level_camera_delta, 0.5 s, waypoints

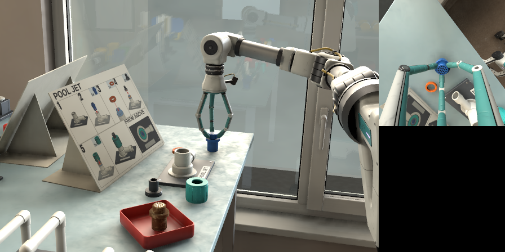R 88 579 1675, 0 100 0, 7 0 -100, 26, tips 0 -19 198, 18 10 198, -17 9 199. Base. Camera 638, 1 31 95, 100 -2 0

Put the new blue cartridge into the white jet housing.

R500487500500500500485t500514496i480490493m520489493 B500500500
